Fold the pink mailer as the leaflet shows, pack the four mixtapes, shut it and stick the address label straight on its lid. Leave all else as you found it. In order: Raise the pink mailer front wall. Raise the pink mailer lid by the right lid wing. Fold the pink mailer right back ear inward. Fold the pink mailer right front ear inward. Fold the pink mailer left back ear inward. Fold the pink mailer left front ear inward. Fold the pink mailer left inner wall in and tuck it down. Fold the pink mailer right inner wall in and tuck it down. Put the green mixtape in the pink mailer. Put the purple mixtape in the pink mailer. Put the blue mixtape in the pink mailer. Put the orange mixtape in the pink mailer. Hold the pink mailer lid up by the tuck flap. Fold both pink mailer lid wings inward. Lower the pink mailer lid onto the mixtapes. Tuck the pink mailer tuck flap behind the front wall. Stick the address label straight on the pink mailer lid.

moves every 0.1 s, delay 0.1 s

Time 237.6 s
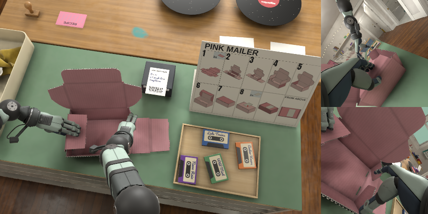C567 R474754328499600492512508599080t504488602i517586605m503626589r485619585e493655259 L419755331529596496405530514040t515464601i516413605m504412607r489410602e352693278

hold
hold
hold
R500500499499500500500
R500502498498500500500
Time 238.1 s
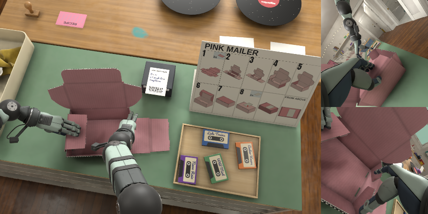C567 R474754328499600491511509599080t504488602i517586605m503626589r485619585e493656260 L419755331529596496405530514040t515464601i516413605m504412607r489410602e352693278

R500502496498500500500
R500501495
R500501493499500500500m500498501
R500501492
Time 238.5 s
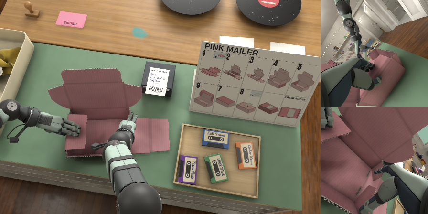C567 R474755327499599489511511599080t504488602i517586605m503627587r485619585e493656260 L419755331529596496405530514040t515464601i516413605m504412607r489410602e352693278

R499500492499500501500m501497503
R499501492499499501500m501495504
R500501492499499500500m501495505
R501502492499499500500m500494506
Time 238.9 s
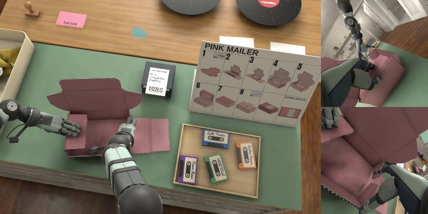C567 R473755324498599488510512599080t504488602i517586605m504625589r485619585e494655258 L419755331529596496405530514040t515464601i516413605m504412607r489410602e352693278

R501503494501499500500m499496505
R502503497503499500500m499497504
R502504498505500500500m499500501
R501505499505500500500m499502498
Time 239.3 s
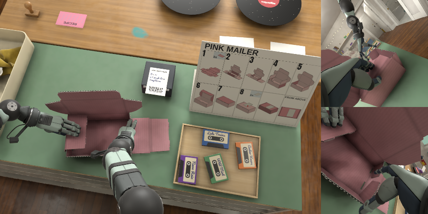C567 R474756322499600491509509599080t504488602i517586605m503624591r485619585e494654258 L419755331529596496405529514040t515464601i516413605m504412607r489410602e352693278

R500505499504500499500m499503496
R500504499503500499500m500505494
R500502499502500500500m501504494
Rt496501499m502503495
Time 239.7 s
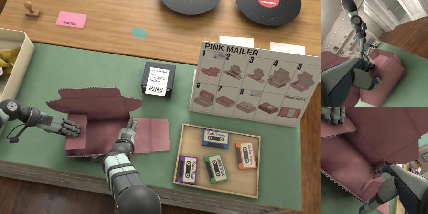C567 R474758322500600497509503600080t504488601i517586605m502629585r485619585e493655259 L419755331529596496405530514040t515464601i516413605m504412607r489410602e352693278

Rm502499500
Rt496501500m501496505
Rt499501500m500493508
R501500499t501500500m499495507
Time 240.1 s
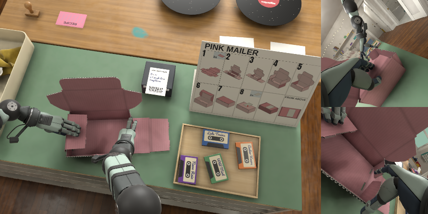C567 R474758322500600497509503600080t500488601i517586605m505629585r485619585e493655259 L419755331529596496405530514040t515464601i516413605m504412607r489410602e352693278

R501501498499500500500t501500500m499494507
R501501497498500500500m499499501
R501501497497500500500t501500501m500501499
R501501496497500501500
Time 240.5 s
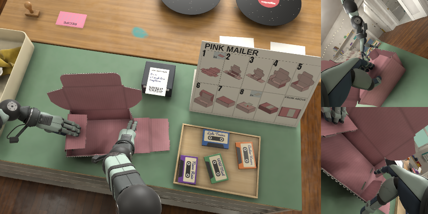C567 R474759322500600495509505599080t501488601i517586605m503623592r485619585e493655259 L419755331529596496405530514040t515464601i516413605m504412607r489410602e352693278

R501502496497500501500
R501501496
Rm500500499
Rm499500499r501499501
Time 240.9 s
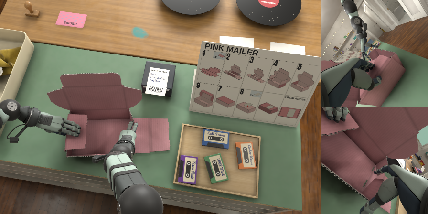C567 R474759320499600492509508599080t502488601i517586605m504625589r485619584e494655259 L419755331529596496405529514040t515464601i516413605m504412607r489410602e352693278

hold
hold
R498491496
R496485492m499501500
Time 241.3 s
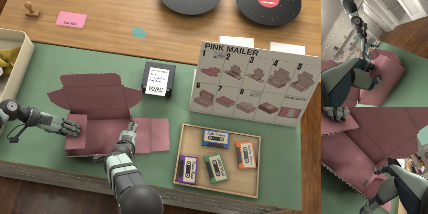C567 R474758320499600492509508599080t502488601i517586605m504625589r486619585e494654258 L419755331529596496405529514040t515464601i516413605m504412607r489410602e352693278

R492488489505498500500
R490495489510495499500
R486501490512494499500
R483502491512494499500
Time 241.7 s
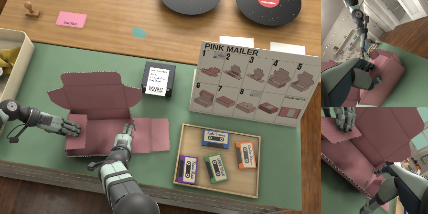C567 R469755316500600503504497600080t502488601i517586605m503626589r486619585e491652254 L419755331529596496405529514040t515464601i516413605m504412607r489410602e352693278

R488502494508496500500m501499500
R496500497
hold
hold
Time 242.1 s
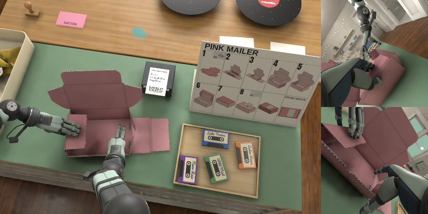C567 R466756315500599511500489599080t502488601i517586605m504625589r486619585e488652255 L419755331529596496405530514040t515464601i516413605m504412607r489410602e352693278

hold
hold
R500501498501500500500t510505503i500497500m499461516r503468517
R499502497503500500500t510508503i500493500m499457516r503465517
R498504496505499500500t508511503i500491500m500462511r503467512
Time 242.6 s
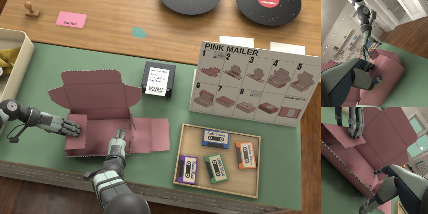C567 R466756315500599512500488599080t509491603i517582605m503595603r488595600e487652255 L419755331529596496405530514040t515464601i516413605m504412607r489410602e352693278

R497506496507498500500t503512501i500490500m500482502r501482502
R497507496507498500500t501511500i500490500m500489500r500488500
R496507495507499500500t500508500i500489500m500490500r500490500
R497505496506499500500t500507500i500490500m500490500r500489500
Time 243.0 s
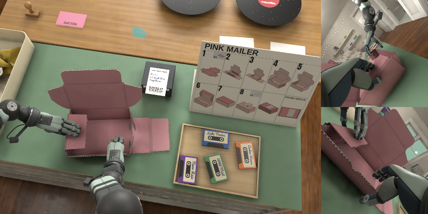C567 R464759314500598522498478598054t512505605i517570605m503575605r489574602e482654257 L419755331529596496405529514040t515464601i516413605m504412607r489410602e352693278

R498503496504499500500t500508500i500495500m500489500r500490500
R500501497502499501500t500509500i500497500m500495500r500495500
Rt500503500m500495500r500496500
R501500499501500500500t500503500r500498500
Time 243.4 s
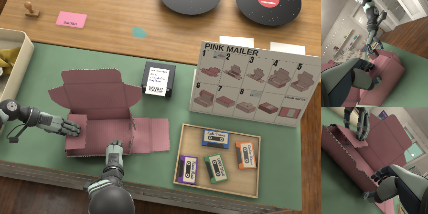C567 R464760313499597526497474597039t512513605i517564605m503566605r489565602e480655258 L419755331529596496405530514040t515464601i516413605m504412607r489410602e352693278

Ri500498500m500498500
R500499499t501507499i500495499m500498499
Rt500502500i500498500m500498500r500498500
R501499498t500504500i500496500m500495500r500495500
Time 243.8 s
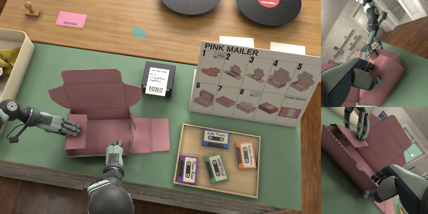C567 R464760313499596526497474596031t513517604i517560605m503563605r489563602e479655258 L419755331529596496405530514040t515464601i516413605m504412607r489410602e352693278

R502500497t500504500i500496500
Rt500505500i500495500m500495500r500495500
R501499498t500505500i500495500m500495500r500495500
Rt500504500i500496500m500495500r500495500
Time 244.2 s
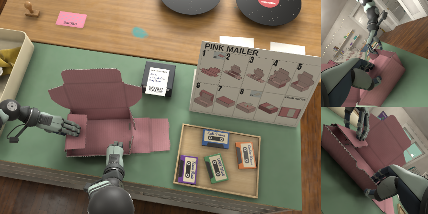C567 R464760312499596526497474596022t513522605i517556605m503557605r489557602e479655258 L419755331529596496405530514040t515464601i516413605m504412607r489410602e352693278

Rt500504500i500495500m500495500r500495500
Rt500504500i500495500m500495500r500495500
Rt500505500i500495500m500495500r500495500
Rt500505500i500495500m500495500r500495500
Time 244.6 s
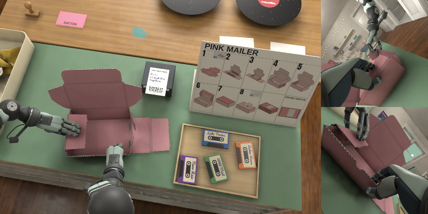C567 R464760312499596526497474596011t513526605i517550605m503551605r489551602e479655258 L419755331529596496405530514040t515464601i516413605m504412607r489410602e352693278

Rt500505500i500495500m500495500r500495500
Rt500505500i500495500m500495500r500495500
Rt500505500i500494500m500495500r500495500
Rt500505500i500499500m500497500r500496500
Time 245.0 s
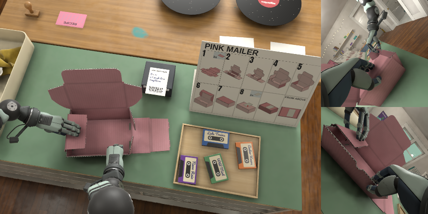C567 R464760312499596526497474596001t513532605i517545606m503545606r489545602e479655258 L419755331529596496405530514040t515464601i516413605m504412607r489410602e352693278

R501500499499500500500t500502499i500498499m500499499r500496500
R501501500497501500500t500507497i500495498m500498498r500499499
R500500502495501500500t501511495i500492497m500497498r501497499
R500499503493500500500t501514495i500492497m500496499
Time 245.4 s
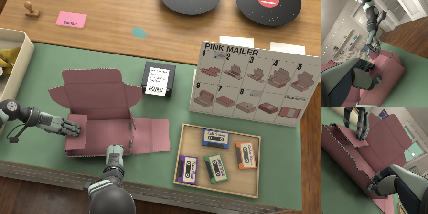C567 R464760313499597522498478597000t513532605i518543605m503544605r489544602e481655258 L419755331529596496405530514040t515464601i516413605m504412607r489410602e352693278

R500499505491499500500m500497499r500498499
R500499505490500500500r500498499
R500499505490500500500
R500499504490500500500
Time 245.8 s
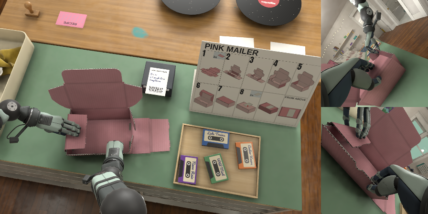C567 R464760314500600509497491600000t513532605i518543605m503544605r489543602e487654257 L419755331529596496405529514040t515464601i516413605m504412607r489410602e352693278

R500499505490500500500
R500499505492500500500
R500499503494500500500
R500499501
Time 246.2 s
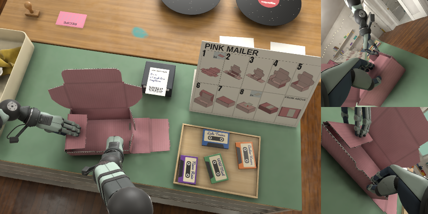C567 R464760316500600496497504600000t513532605i518543605m503544605r489543602e489654258 L419755331529596496405529514040t515464601i516413605m504412607r489410602e352693278

hold
hold
R500499500 L501500499500499499500
L501501499500498498500
R500500500499500500500 L502502499500496498500
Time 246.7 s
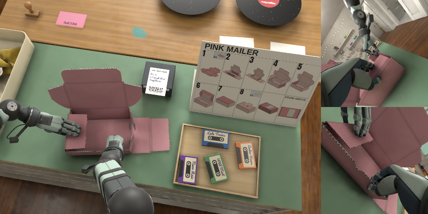C567 R464759316500600496497504600000t513532605i518543605m503544605r489543602e489654258 L419755331530595496406531513039t514464601i516413605m504412607r489410602e352694277

R500499500498500500500 L503502499500495497500
R500499500 L503502499500495497500
R500500500499500500500 L502503499500496497500t499504503
R500500500499500500500 L503503499500496496500
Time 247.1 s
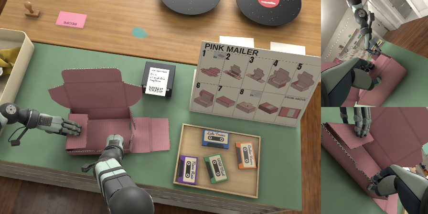C567 R464760317500600494497506600000t513532605i518543605m503544605r489543602e489655258 L420756331535594498406535507040t514465601i516413605m504412607r489410602e349695276

R499500500499500500500 L503503498500495496500t500503503
R499500500498500500500 L503503499500495497500t500501502
L503503499500496497500t501498500
R500499500499500500500t503514494m501498499 L503503499500496497500t501495499
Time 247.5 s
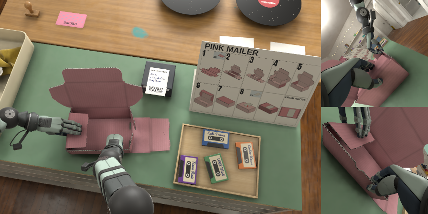C567 R464760317500600491497509600000t513532605i518543605m503544605r489543602e489655259 L421757331540592500408540501046t513471605i516413605m504412607r489410602e346698275

R501499501 L503502499500497498500
hold
hold
L503501499500500500500
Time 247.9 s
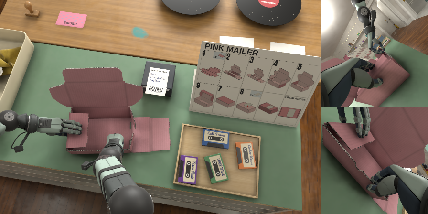C567 R464760317501600491497509600000t513532604i518543605m504544605r489543602e489655259 L421757331542591502409542497045t513470605i516413605m504412607r489410602e345699275

Lt500503500
Lt500506500
Rt502511497i499495498m500499500 L502501498t500508500
Rt500504499i499498499r500499500
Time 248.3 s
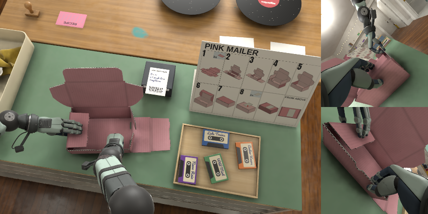C567 R464760317500600491497509600000t513532604i518543605m504544605r489543602e489655259 L422758331542591502409542497049t513474605i516413605m504412607r489410602e345699275

Rt499500500i500501500m500501500r500501500 Lt501499499
Rt500500499 Lt501492499
Rt500499500i501501500m500501500r500502500
Ri500501500m500502500r500502500 Lt501493499
